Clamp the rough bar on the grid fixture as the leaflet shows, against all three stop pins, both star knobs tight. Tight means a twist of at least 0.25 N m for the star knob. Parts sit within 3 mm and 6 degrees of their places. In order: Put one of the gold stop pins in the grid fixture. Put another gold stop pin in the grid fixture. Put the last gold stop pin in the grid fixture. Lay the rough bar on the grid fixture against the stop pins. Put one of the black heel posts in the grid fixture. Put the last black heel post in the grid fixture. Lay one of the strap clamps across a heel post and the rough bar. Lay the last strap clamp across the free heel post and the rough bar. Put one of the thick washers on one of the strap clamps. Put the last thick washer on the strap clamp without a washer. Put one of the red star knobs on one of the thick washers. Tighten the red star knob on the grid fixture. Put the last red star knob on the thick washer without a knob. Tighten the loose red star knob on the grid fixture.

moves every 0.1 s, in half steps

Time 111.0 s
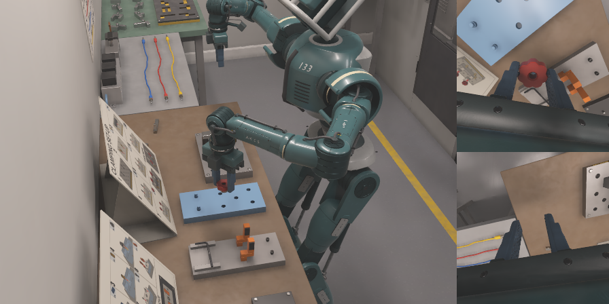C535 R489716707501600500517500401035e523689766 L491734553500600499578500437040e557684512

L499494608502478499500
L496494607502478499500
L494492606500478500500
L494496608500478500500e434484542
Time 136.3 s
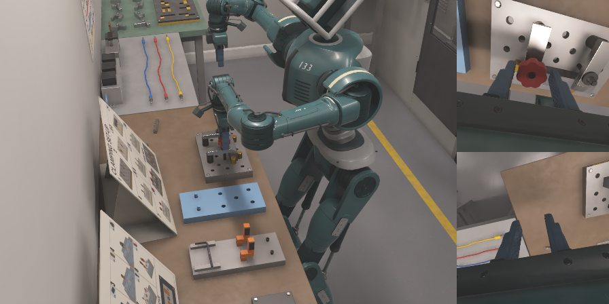C535 R489716707501600500517500401035e523688766 L492746619500600500472500596050e515689549

L500500500500380500500e501496497
L500500500500380500500
L500498500500382500500
L500500500500382500500
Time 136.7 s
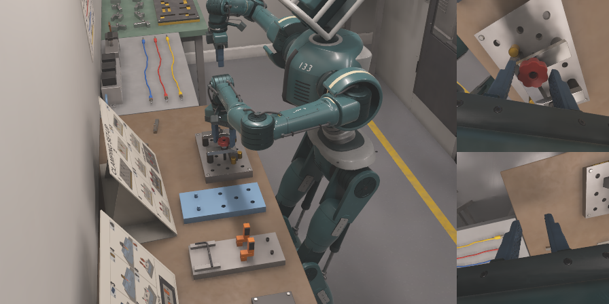C535 R489716707501600500517500401035e523688766 L493746620500600501408500540050e515689549

L502500499500382500500e500498500
L500500500500382500500
L500500500500380500500e500496500
L500502500500380500500
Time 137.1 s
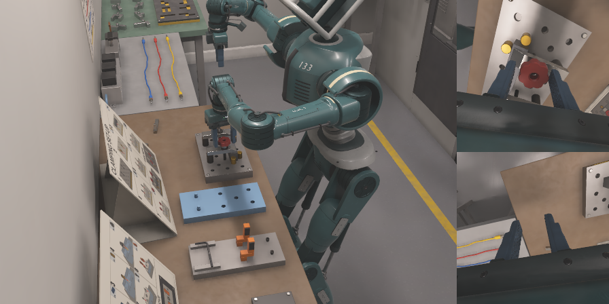C535 R489716707501600500517500401035e523688766 L493746621499600500411499455050e515688549

L500500500500382500500e500496500
L500500500502382499500
L500500500502380499500
L500500500500380500500e500498500
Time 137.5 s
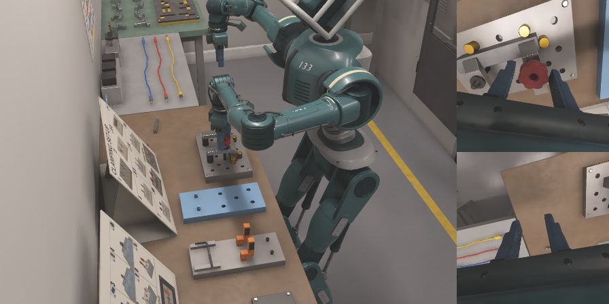C535 R489716707501600500517500401035e523688766 L492746622499600500477500403050e515688549

L500500500500382500500
L499500503500382500500e500492500
L498500501500386500500
L498498501500414500500
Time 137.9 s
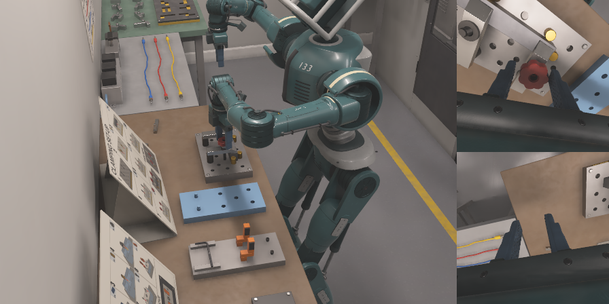C535 R489716707501600500517500401035e523688766 L491746622499600499556500417050e515687550

L500498500500448500479
L500500500500476500500
hold
hold
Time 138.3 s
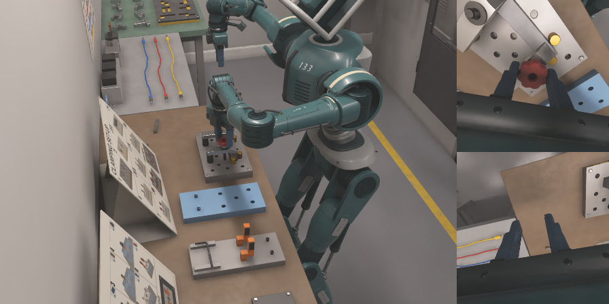C535 R489716707501600500517500401035e523688766 L491746622500600499569499428041e515687550

hold
hold
L499500503502548499500
L499500503502596499500
L499500503502616499500e500500500
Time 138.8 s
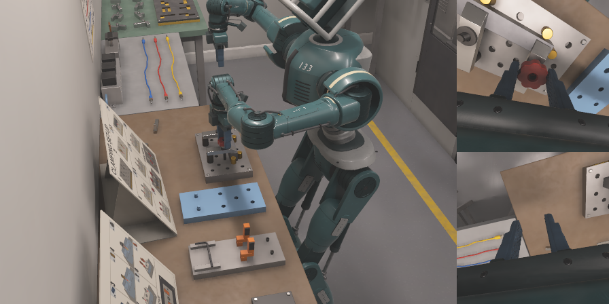C535 R489716707501600500517500401035e523688766 L491746622500600499532499405041e515688550

L497502503502618499500
L497502503502620499500
L497502503502620499500
L497502503502618499500e501498497
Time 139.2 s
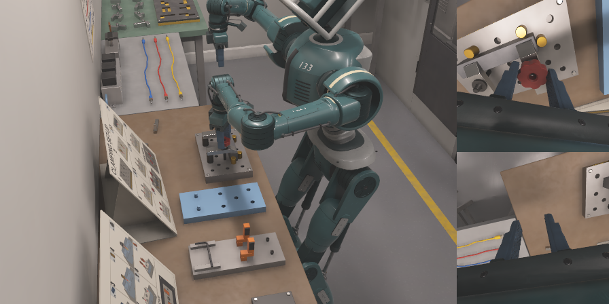C535 R489716707501600500517500401035e523688766 L493746622499600500450499413041e515688549

L499502503502618499500
L499502503502620499500
L497502503500620500500
L499502503500618500500e499502503
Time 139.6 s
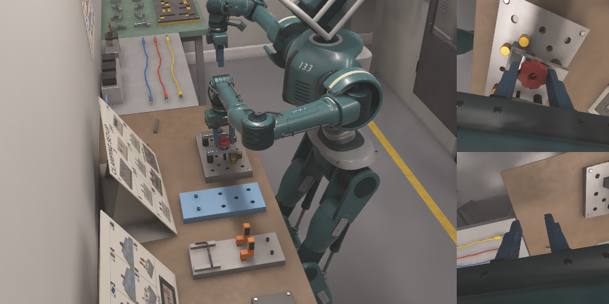C535 R489716707501600500517500401035e523688766 L493746620499600500402499481041e515688549

L499502503500618500500
L499502504500620500500
L499502504500620500500e499502503
L501502504499620498500
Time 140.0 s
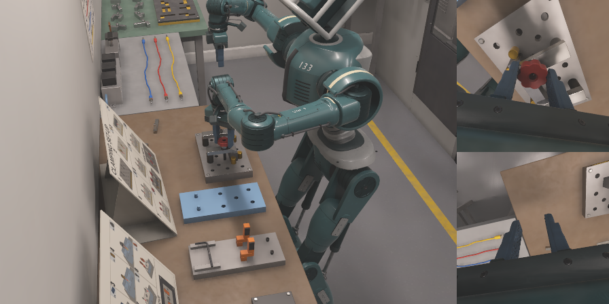C535 R489716707501600500517500401035e523688766 L493746619500600501421499561041e515689549

L501502504499618498500
L503504501500606500500e500498500
L503504501500594500500
L503504501500582500500
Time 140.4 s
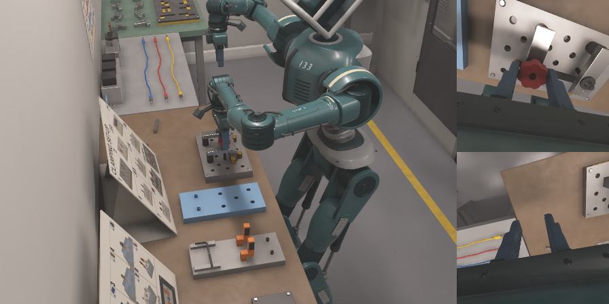C535 R489716707501600500517499401035e523688766 L492746619500600501482499598041e516688549

L501504502500572500500
L501504502500562500500
L501504502500554500500
L503502501500548500500
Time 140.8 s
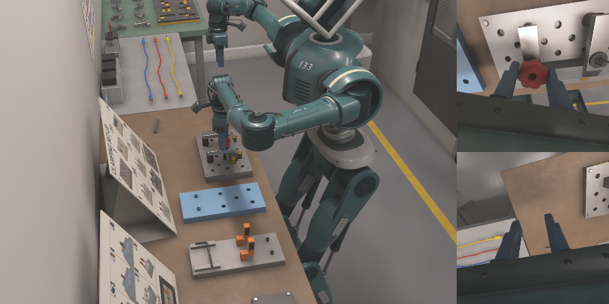C535 R489716707501600500517500401035e523688766 L491746619500600501522499598041e515689549

L503502501500542500500
L503502501500536500500
L503502501500530500500
L503502501500520500500
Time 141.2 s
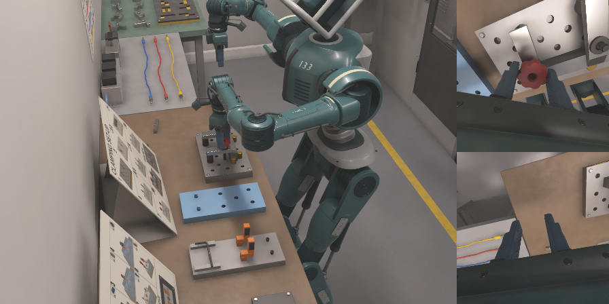C535 R489716707501600500517500401035e523688766 L491746619501600500541499591041e515689549

hold
hold
L501502502500506500514
L501502502500506500510
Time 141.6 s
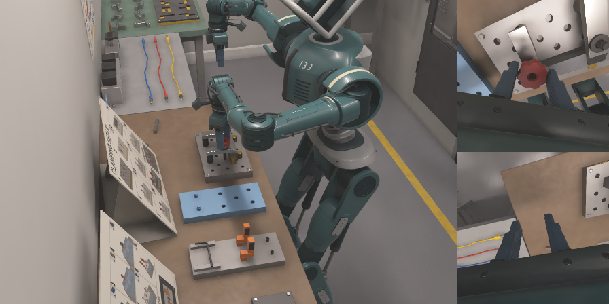C535 R489716707501600500517500401035e523688766 L491747619501600500543499590047e515689549

hold
L500500500
hold
hold
L499480498
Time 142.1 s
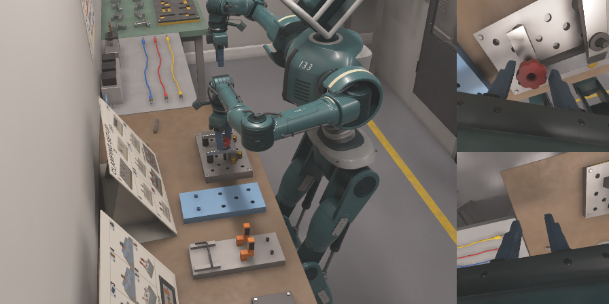C535 R489716707501600500517500401035e523688766 L491747619501600500544499590051e515689549

L499460498500500500507
L500456500
L500466500
L500480500e501482502
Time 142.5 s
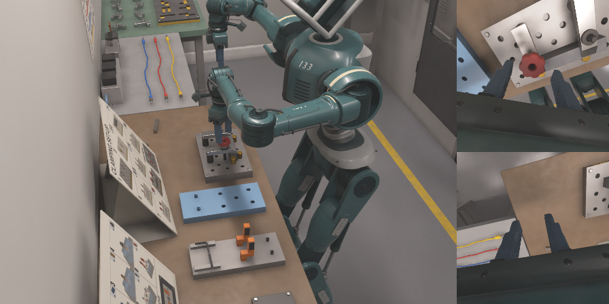C535 R489716707501600500517500401035e523688766 L491739619500600500544499590058e516686549

hold
hold
hold
hold
hold
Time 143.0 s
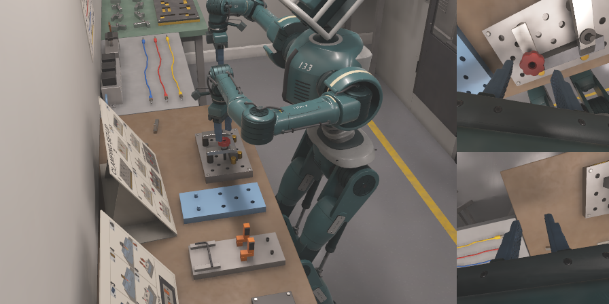C535 R489716707501600500517500401035e523688766 L491738619501600500544499590058e516684549

B500501497
B499504488
B498509474
B496514460
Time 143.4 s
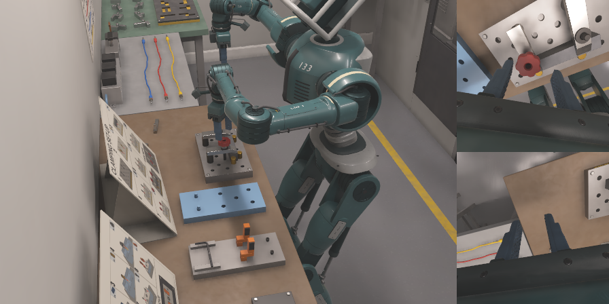C535 R494716709501600500512499401035e529688767 L491738622501600500549499587058e513684550

B496519448
B495522438
B495524431
B495526426
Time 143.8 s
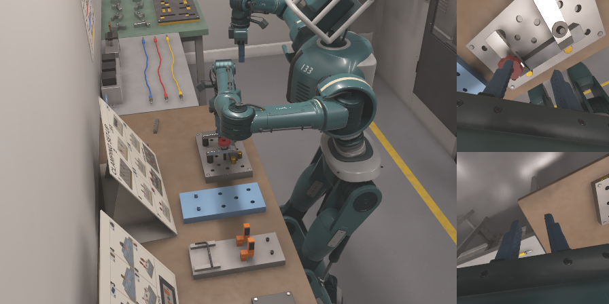C535 R512716715501600499493499400035e555688766 L493738630501600500564499577058e502684555

L500500500 B495527424
B495527425
B495525428
B496523434
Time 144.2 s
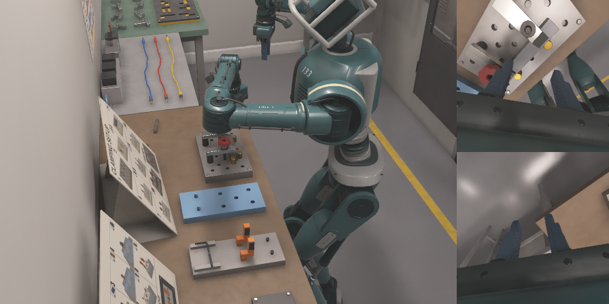C535 R535716718501600499471499404035e588688757 L497738639501600500580499561058e490684564

B496520443
B497517454
B497512466
B498507479
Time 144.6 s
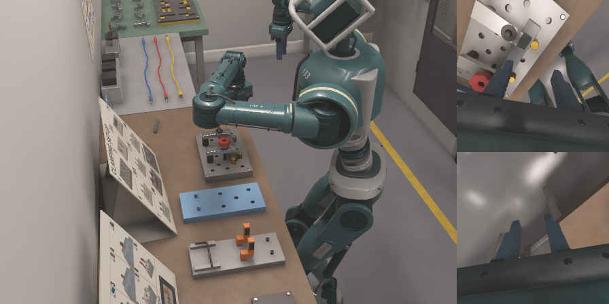C535 R548716717501600499459500409035e608688748 L501738643501600500587499550058e483684571

hold
hold
hold
hold
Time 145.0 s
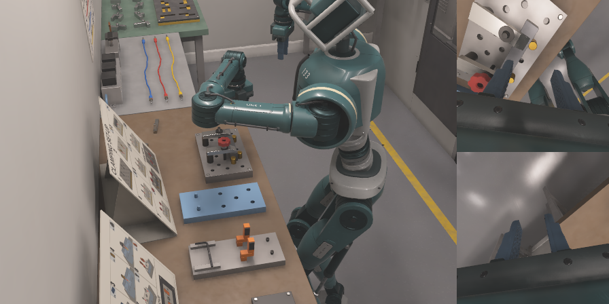C535 R548716717501600499459500409035e610688747 L501738644501600500587499550058e483684572

hold
L495496485500484500500
L488492466500466500500
L477490440500442500500
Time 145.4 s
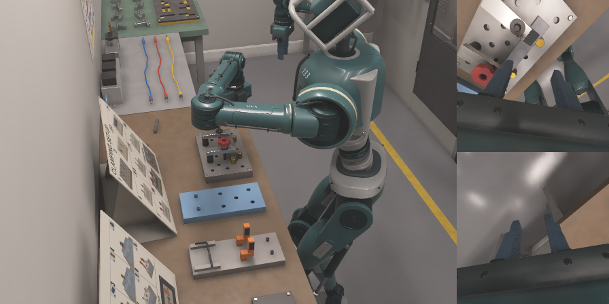C535 R548716717501600499459499409035e610688747 L499737638501600500577499563058e482684568

L471494421500424500500
L467500408500412500500e507498403
L465506402499406498500e515496396
L463508398499404498500
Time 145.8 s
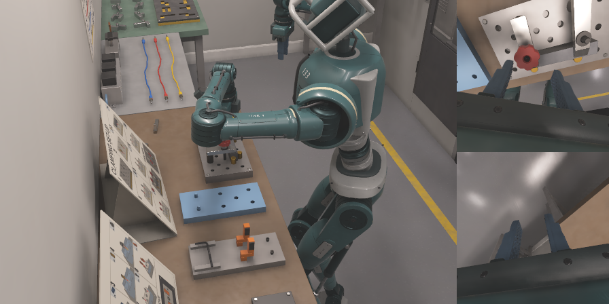C535 R548716717501600499459499409035e610688747 L493737618501600501522499598058e483683548

L466510395497404499500
L468510399497402499500
L470510405498402501500
L467510408498404501500e547500414
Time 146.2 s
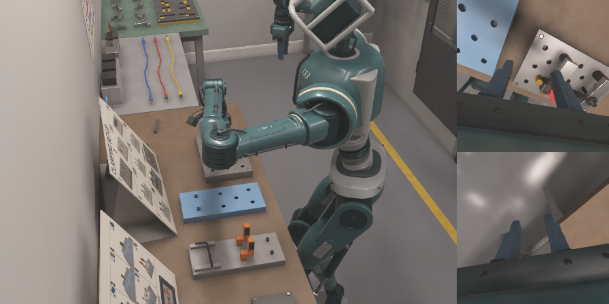C535 R548716717501600499459499409035e610688747 L487739597500600501452499588058e491685526

L464510407499404498500
L463510403499404498500
L461512399498404501500
L462512401498404501500
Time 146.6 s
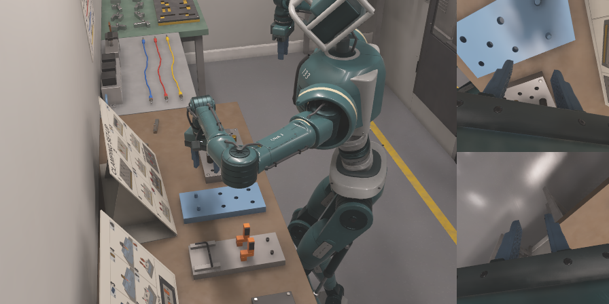C535 R548716717501600499459499409035e610688747 L479742577500600501406500535058e503687509

L461510405500402500500
L464512407499404498500
L465514404497404499500
L466516402498404501500
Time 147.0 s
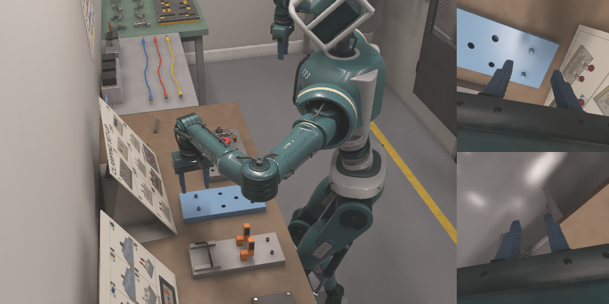C535 R548716717501600499459499409035e610688747 L471744558500600501406501465058e514689499

L466514400498404501500
L465516398500404500500
L463522398500404500500
L465526402500404500500
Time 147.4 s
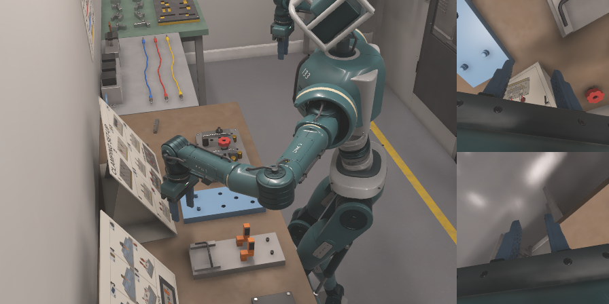C535 R548716717501600499459499409035e610688747 L463748538500600501452501412058e523690493

L465528409498404501500
L467528416498412501500e507498496
L473528427500424500500e501498497
L481528450500446500500e497500499
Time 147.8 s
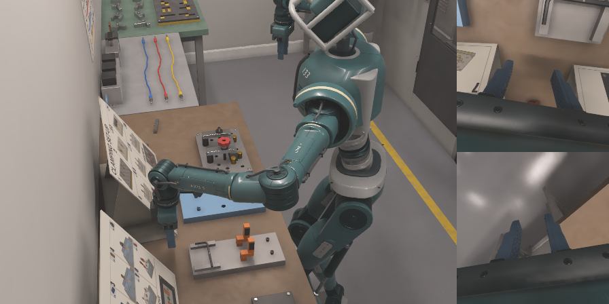C535 R548716717501600499459499409035e610688747 L455755521500600501512501401058e525690492

L488526472498470501500e496504499
L494516489498488501500e496502501
Le498500501
L500500500
hold
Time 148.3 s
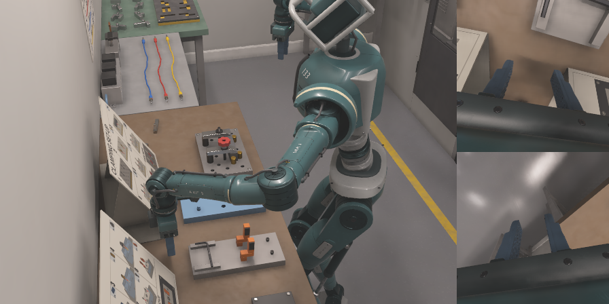C535 R548716717501600499459500409035e610688747 L454757519500600500521500402058e524691493

L496500499
L477502495
L457504491
L444508490
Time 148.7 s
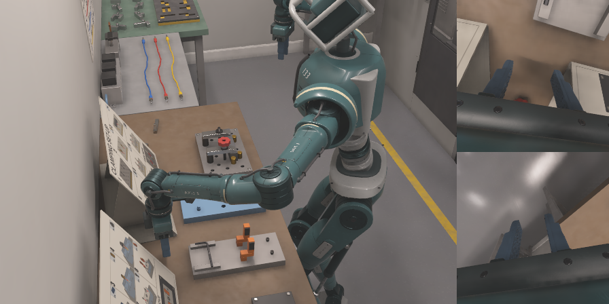C535 R548716717501600499459500409035e610688747 L449758518500600500520500402058e520691495

L439510489
L439508489
L439504489
L441504488
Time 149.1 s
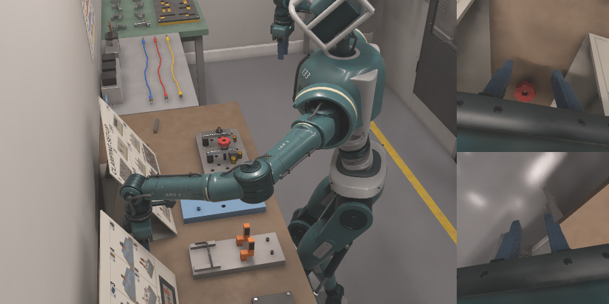C535 R548716717501600499459500409035e610688747 L436759515500600500520500402058e509693503

L441504488
L446502489
L454502490
L473502494
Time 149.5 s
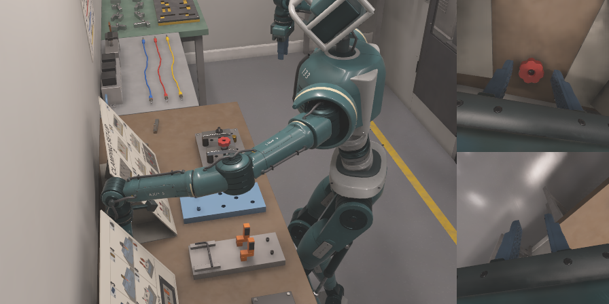C535 R548716717501600499459500409035e610688747 L425760513500600500520500402058e499695513

hold
L499500498
hold
hold
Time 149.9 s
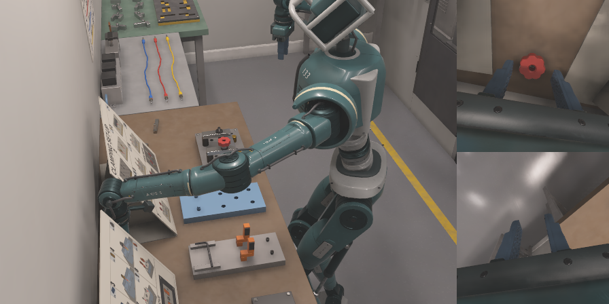C535 R548716717501600499459500409035e610688747 L424760513500600500520500402058e498695515

hold
L498514501500498500500e496498506
L497528503500496500500
L499532503500496500500
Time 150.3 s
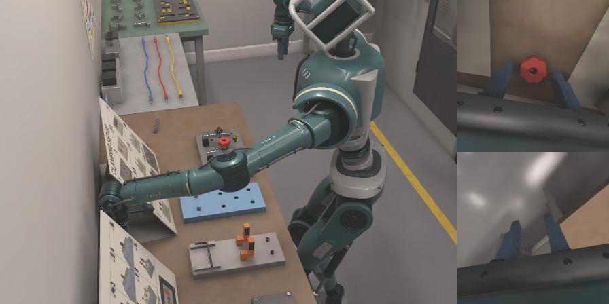C535 R548716717501600499459500409035e610688747 L423764513500600500522500402058e497695516

L503528501500496500500
L503514501
hold
hold
L500500500500500500472
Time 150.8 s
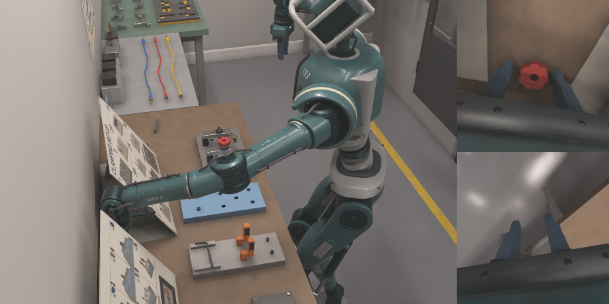C535 R548716717501600499459500409035e610688747 L424767514500600500523500403058e497697516

hold
hold
hold
hold
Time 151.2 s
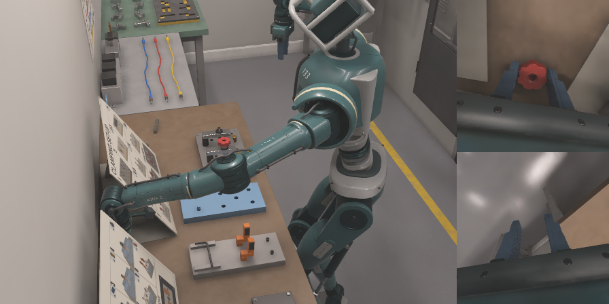C535 R548716717501600499459500409035e610688747 L424767514500600500523500403040e497697516

hold
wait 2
L502480499
L509460501
L530452509
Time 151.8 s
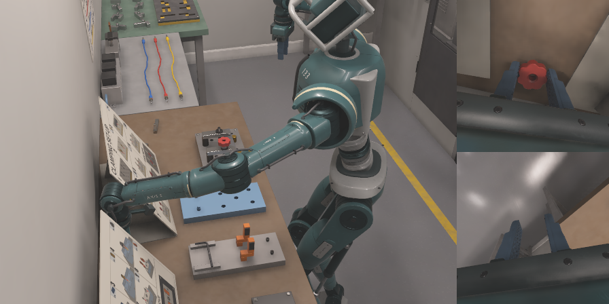C535 R548716717501600499459500409035e610688747 L424763514500600500523500403040e499695514

L555460517
L573470517
L586476517
L591478520
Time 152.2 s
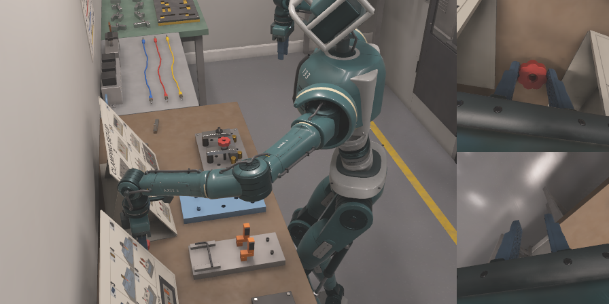C535 R548716717501600499459500409035e610688747 L439756517499600500523500403040e512691500

L589478520
L580480517
L565484512
L538492506
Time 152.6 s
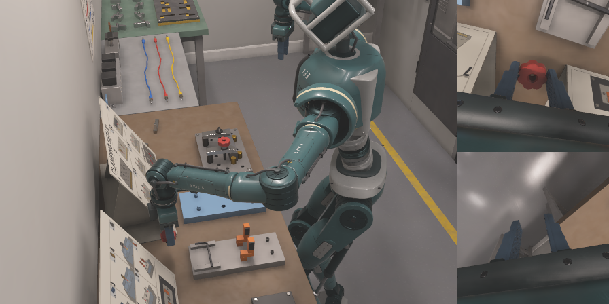C535 R548716717501600499459500409035e610688747 L456751520499600500523500403040e526690492

hold
hold
hold
L506496523500496500500
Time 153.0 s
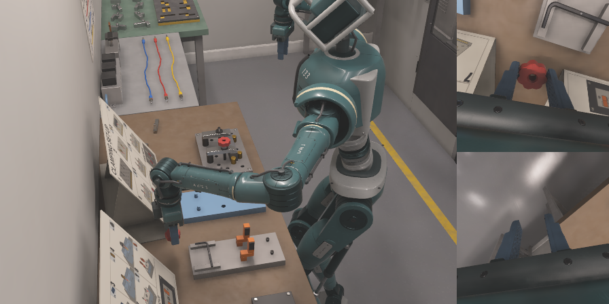C535 R548716717501600499459500409035e610688747 L457751520500600500523500403040e527690491

L512490549500492500500
L519486574500488500500
L525482591500484500500
L525480599500484500500
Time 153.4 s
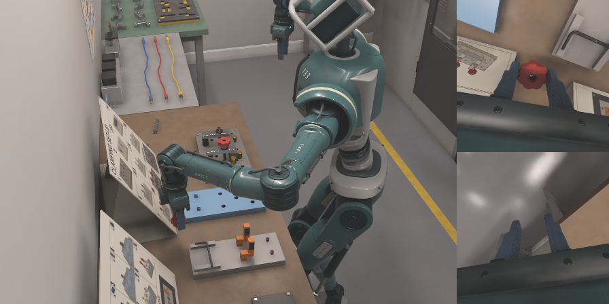C535 R548716717501600499459500409035e610688747 L461749535500600500532500405040e524690493

Re501500502 L523480600502484499500e464488519
L524480602502482499500
L525478605500482500500
L526480607499482498500
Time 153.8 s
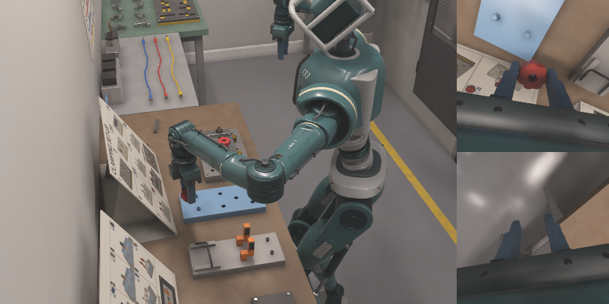C535 R548716717501600499459500409035e610688747 L466744556499600500543500410040e516688498

L525482610502482499500
L525482610502482499500
L526482607500482500500e438484559
L523482606500482500500e438480567
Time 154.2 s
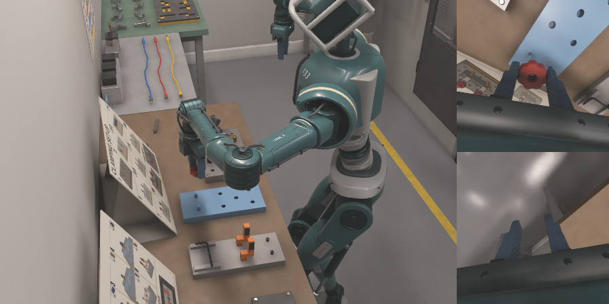C535 R548716717501600499459500409035e610688747 L472740579500600499555499416040e503686509

L519486605502482499500e441482575
L516486604502482499500
L514484603500482500500
L518486604500482500500
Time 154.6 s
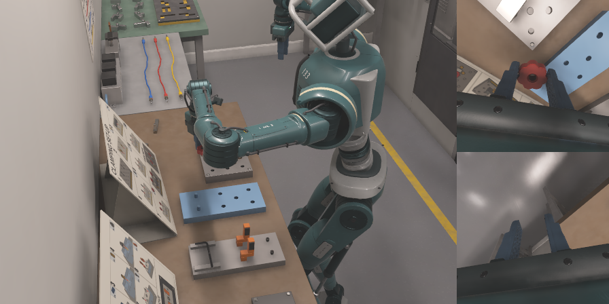C535 R548716717501600499459500409035e610688747 L476737602500600499566499424040e491683527

L522490602502482499500
L523492604503482501500e469484595
L522492607501482502500
L522496609500484500500
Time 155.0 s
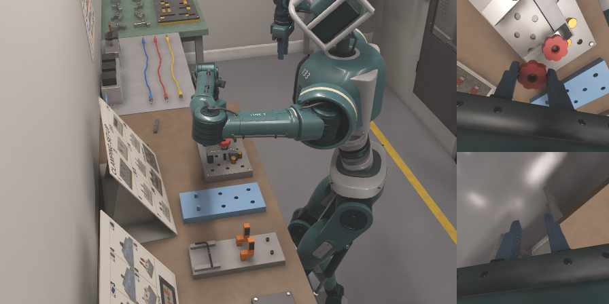C535 R548716717501600499459500409035e610688747 L480735624500600499575500434040e484680548

L523502604502484499500
L521512592503484501500
L518522576501486502500
L512532547
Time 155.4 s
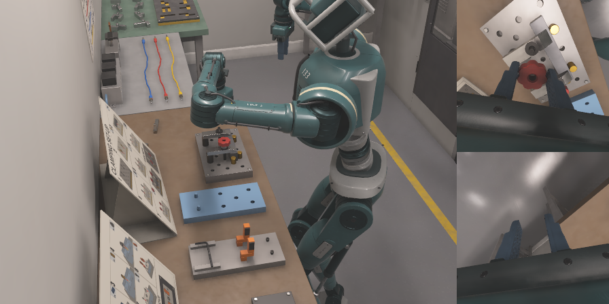C535 R548716717501600499459500409035e610688747 L485738643500600499582500443040e482681567

L505534520502498499500
L501522502
hold
hold
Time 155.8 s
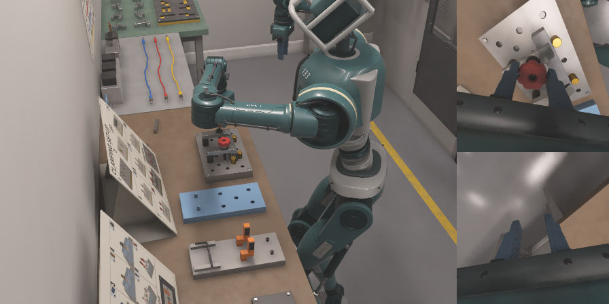C535 R548716717501600499459500409035e610688747 L486742646500600500583500444040e482684570

hold
L503500501
L503502503
L503508503
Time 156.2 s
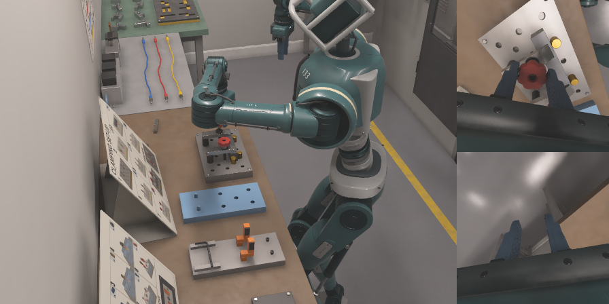C535 R548716717501600499459500409035e610688747 L486743646500600500583500444040e482684570

L503512501
L503514501e501498502
L502514499
hold
